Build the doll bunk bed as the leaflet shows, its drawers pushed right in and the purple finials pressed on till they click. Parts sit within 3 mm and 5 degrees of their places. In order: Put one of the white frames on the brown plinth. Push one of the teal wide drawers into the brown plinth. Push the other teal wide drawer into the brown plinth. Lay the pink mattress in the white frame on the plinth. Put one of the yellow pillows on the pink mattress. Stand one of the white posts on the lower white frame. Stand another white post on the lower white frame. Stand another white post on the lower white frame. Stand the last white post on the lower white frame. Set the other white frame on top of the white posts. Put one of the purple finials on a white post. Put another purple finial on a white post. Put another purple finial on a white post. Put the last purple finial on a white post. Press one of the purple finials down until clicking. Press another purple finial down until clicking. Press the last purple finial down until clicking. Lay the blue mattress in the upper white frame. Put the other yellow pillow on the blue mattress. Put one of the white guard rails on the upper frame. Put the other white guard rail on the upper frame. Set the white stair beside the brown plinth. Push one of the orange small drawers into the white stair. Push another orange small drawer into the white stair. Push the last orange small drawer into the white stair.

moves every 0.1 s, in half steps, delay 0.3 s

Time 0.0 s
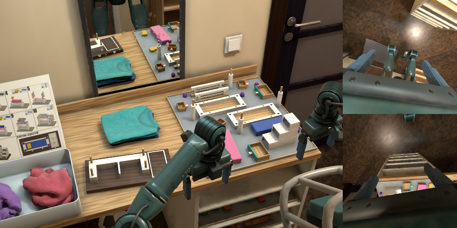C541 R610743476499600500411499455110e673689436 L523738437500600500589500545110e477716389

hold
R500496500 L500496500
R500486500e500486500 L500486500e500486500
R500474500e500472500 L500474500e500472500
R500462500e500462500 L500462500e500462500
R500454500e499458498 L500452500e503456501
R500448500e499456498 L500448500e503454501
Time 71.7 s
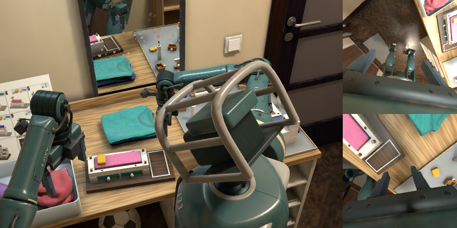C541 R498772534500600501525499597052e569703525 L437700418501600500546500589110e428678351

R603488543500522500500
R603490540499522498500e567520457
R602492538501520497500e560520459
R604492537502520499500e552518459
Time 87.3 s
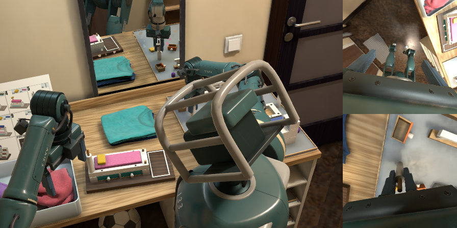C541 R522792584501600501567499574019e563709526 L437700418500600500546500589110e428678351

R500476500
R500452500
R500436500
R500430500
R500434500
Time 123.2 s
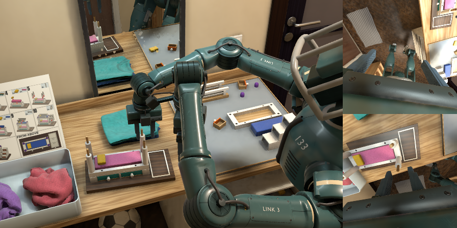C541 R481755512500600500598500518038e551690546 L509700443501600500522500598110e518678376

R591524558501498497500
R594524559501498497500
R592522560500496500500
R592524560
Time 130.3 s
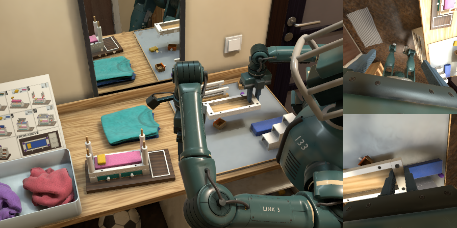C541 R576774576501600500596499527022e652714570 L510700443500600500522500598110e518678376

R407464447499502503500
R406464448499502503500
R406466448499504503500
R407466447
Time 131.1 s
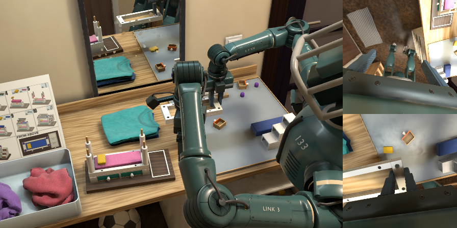C541 R536760553502600500597498524022e606697580 L510700443500600500522500598110e518678376

R406464448e404470461
R405464446499502503500e406470452
R406464448499502503500e409476446
R406464448499502503500
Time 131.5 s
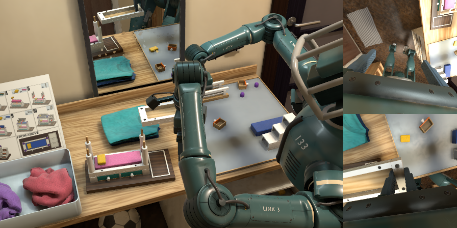C541 R516752542502600500598498522022e584690573 L510700443500600500522500598110e518678376

R408468449499502503500
R409474450499502503500
R410484452501502502500
R416506454501502502500
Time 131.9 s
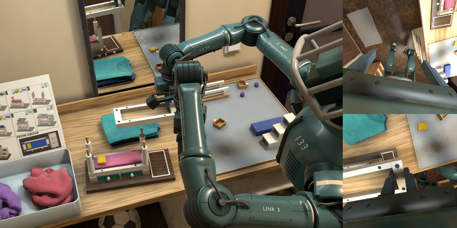C541 R498746532502600500598498520022e570686563 L510700443500600500522500598110e518678376

R424528460499504503500
R448550474
R472562488
R490556499501500502500
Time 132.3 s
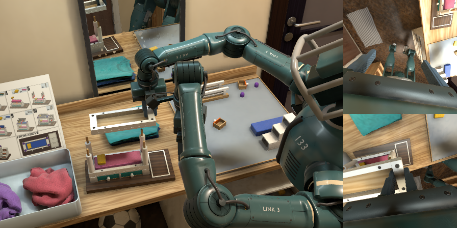C541 R478746520502600500598498518022e550688543 L509700443500600500522500598110e518678376

R497538499
R498518501
R501506502
hold
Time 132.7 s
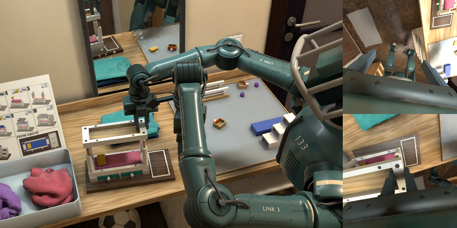C541 R474757518501600500598499518022e547694539 L510700443500600500522500598110e518678376

hold
R499506503
R499514503
R499518503
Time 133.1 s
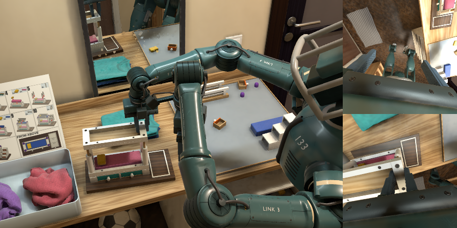C541 R474758518501600500598499518022e547695540 L510700443500600500522500598110e518678376

R498514501501500502500
R500508500
hold
hold
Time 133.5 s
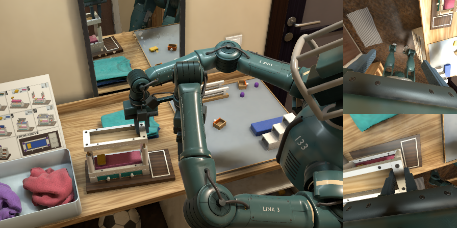C541 R474761519501600500598499517022e546696540 L510700443500600500522500598110e518678376

hold
R499510498
R499520498
R500524500
R500520500
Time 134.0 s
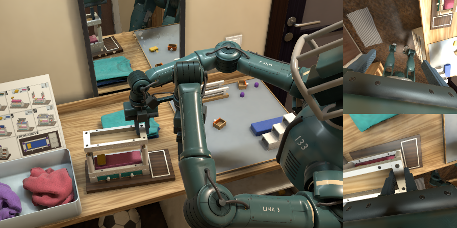C541 R474761519501600500598499518022e546697540 L510700443500600500522500598110e518678376

R500516500
R500512500
hold
hold
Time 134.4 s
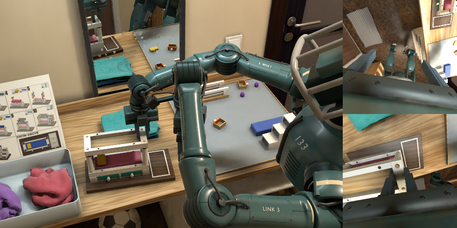C541 R474766519501600500598499518022e546699540 L510700443500600500522500598110e518678376

R500502500500500500515
R500502500500500500513
hold
hold
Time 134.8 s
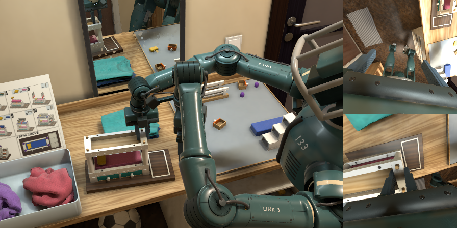C541 R474767519501600500598499517025e546699539 L510700443500600500522500598110e518678376

R500496500
R498476501
R503454505
R521444520500496500500
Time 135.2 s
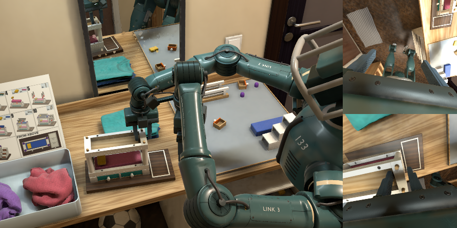C541 R474767519501600500598499518035e546699540 L510700443500600500522500598110e518678376

R543450540500490500500
R563476561500488500500
R574506573499486498500
R577522578499486498500e574500577
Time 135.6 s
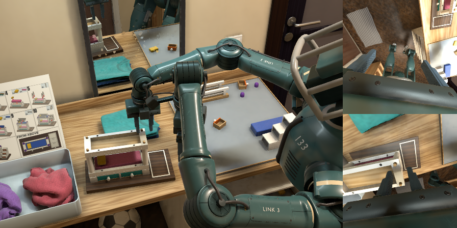C541 R477758522501600500598499520035e548695542 L509700443501600500522500598110e518678376

R576524576500486500500e576500569
R579526577500486500500e581508564
R580528576499486498500e581514557
R580528579499488498500e581512548
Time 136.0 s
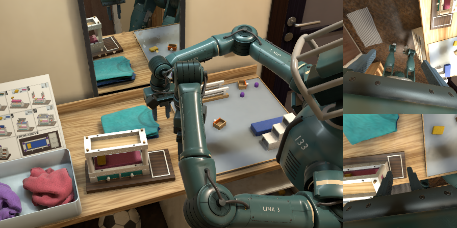C541 R495760539500600500595500531035e566693563 L510700443501600500522500598110e518678376

R578526580499486498500
R577526578502486499500
R578526575502486499500
R579526577500486500500
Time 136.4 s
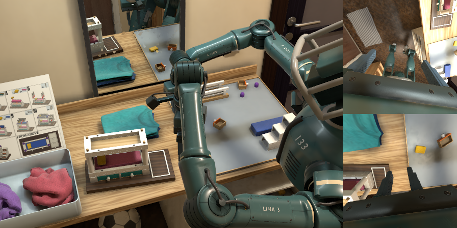C541 R512766556501600500591499540035e585696574 L510700443501600500522500598110e518678376

R579526577499488498500
R579526577499488498500
R579524577500486500500
R579524577502486499500
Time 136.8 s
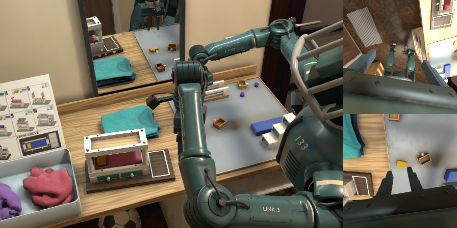C541 R527771571500600500587500549035e599699579 L510700443501600500522500598110e518678376

R578524575502486499500
R577526578500486500500
R577524578500488500500
R578524575500488500500
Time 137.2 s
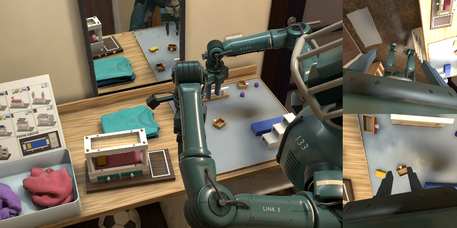C541 R546777589501600500581499558035e619704580 L510700443500600500522500598110e518678376

R578526575500486500500
R579528577500486500500
R579528577502486499500
R572532569502488499500
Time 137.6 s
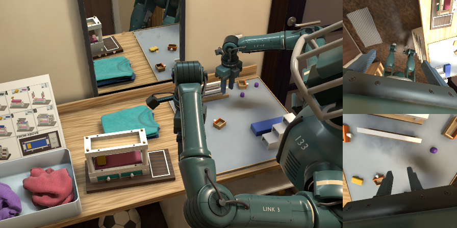C541 R563782606501600500575500566035e630707579 L510700443500600500522500598110e518678376

R561538558500488500500
R537542536
R513538515
R501524502502500499500
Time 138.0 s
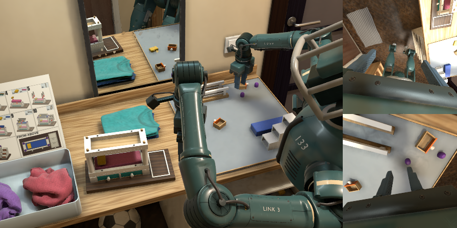C541 R578789621501600500569500573035e634707578 L510700443500600500522500598110e518678376

hold
hold
hold
R499514498500498500500
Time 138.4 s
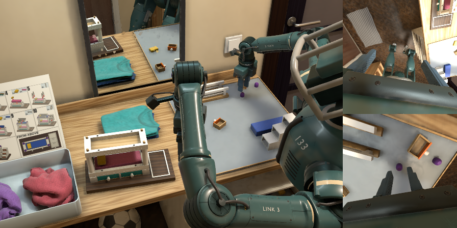C541 R580795622501600500568499574035e632707578 L510700443500600500522500598110e518678376

R498530497
R499532498
R500528500
R500522500
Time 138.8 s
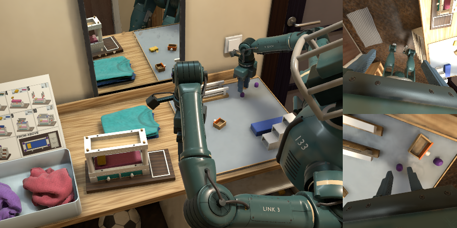C541 R580797622501600500567499574035e632707578 L510700443500600500522500598110e518678376

R502520499
R502512499
hold
hold
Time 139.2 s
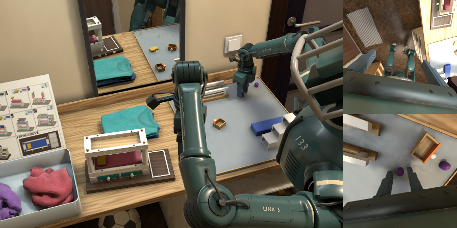C541 R580803622501600500567499574035e628708579 L510700443500600500522500598110e518678376

R500500500500500500474
hold
hold
hold
hold
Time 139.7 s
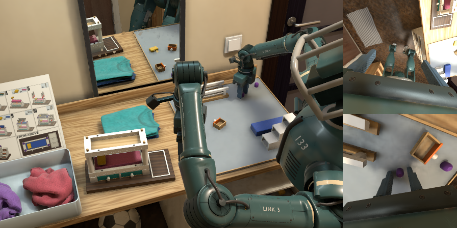C541 R580803622501600500567499574025e627708579 L510700443500600500522500598110e518678376

hold
R500496500
R500478500
R500460500
R500454500
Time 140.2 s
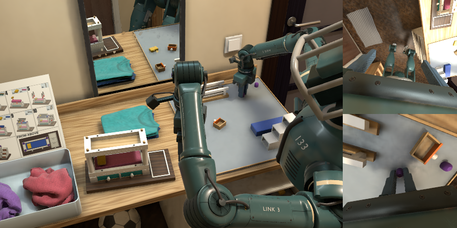C541 R580803622501600500567499574018e628708579 L510700443500600500522500598110e518678376

R500458500
R502474499
hold
hold
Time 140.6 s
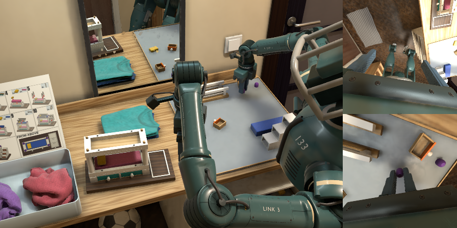C541 R580797622501600501567499574018e631707578 L510700443500600500522500598110e518678376

hold
hold
R481492483500498500500
R459482464500496500500
R440476447500494500500
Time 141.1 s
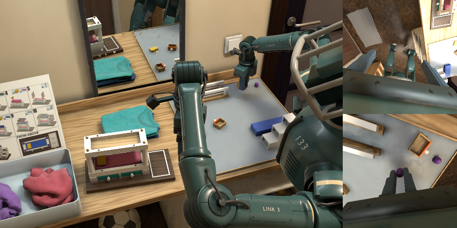C541 R580793622501600500567499574018e633707578 L510700443500600500522500598110e518678376

R430472439500494500500
R426470432500492500500
R426470432500492500500
R424470431498492501500
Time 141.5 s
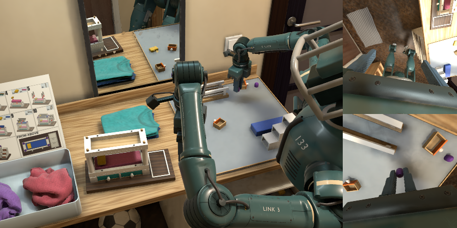C541 R568788611501600501564499577018e631707579 L510700443500600500522500598110e518678376

R422470432498492501500
R424470431500492500500
R424470431500492500500e441490506
R426468432500492500500e436484502 Le500498500
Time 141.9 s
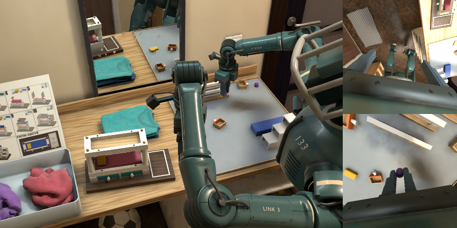C541 R552782597501600501560499580018e623706580 L510700443500600500522500598110e518678376

R426468432498492501500
R426468432498492501500
R428470431500492500500
R428470431500492500500
